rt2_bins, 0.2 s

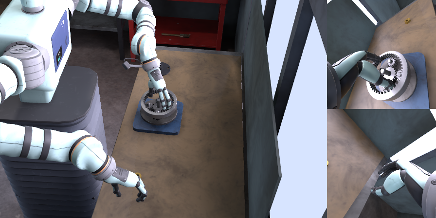R 365 -476 990, 0 0 -100, 99 -11 0, 41, tips 13 12 104, 20 66 105, 5 66 106. L 414 -38 945, 0 0 -100, -64 76 0, 77, tips 14 0 106, 20 -89 104, 5 -89 106. Camera 483 -1050 1822, -4 74 -67, 100 5 0

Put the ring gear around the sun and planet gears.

0 128 128 128 128 128 128 125 128 128 128 128 128 128 128 128 128 128 128 128 128 128 126 0 128 128 128 128 128 128 129 129 128
